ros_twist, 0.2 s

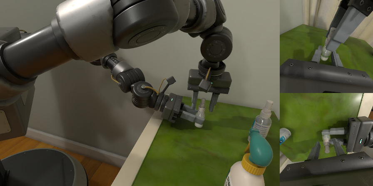R 651 -314 678, 12 15 -98, -79 61 0, 42. L 651 -312 634, 72 -65 -24, -67 -74 0, 30. Camera 263 -685 964, 37 82 -44, 91 -41 1

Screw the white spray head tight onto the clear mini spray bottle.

right_twist: {linear: {x: 0.005, y: 0.004, z: -0.004}, angular: {x: -0.36, y: 0.23, z: 0.61}}
right_gripper: {position: 0.042}
left_twist: {linear: {x: 0.000, y: 0.000, z: 0.000}, angular: {x: 0.00, y: 0.00, z: 0.00}}
left_gripper: {position: 0.025}
